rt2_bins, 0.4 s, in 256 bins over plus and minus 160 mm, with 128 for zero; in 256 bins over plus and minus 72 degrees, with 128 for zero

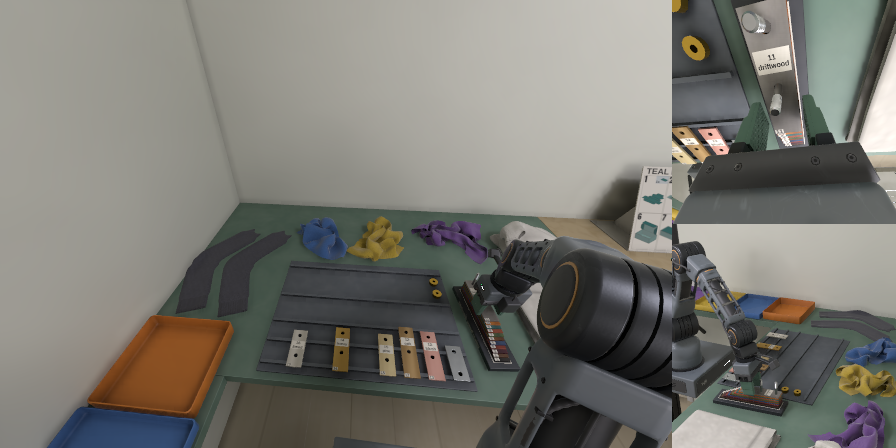R 463 -170 71, 12 2 -99, 9 -100 0, 44. Base. Camera 27 176 628, 80 9 -60, 11 -99 0

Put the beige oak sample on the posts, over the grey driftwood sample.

0 125 143 151 128 128 128 136 128 128 128
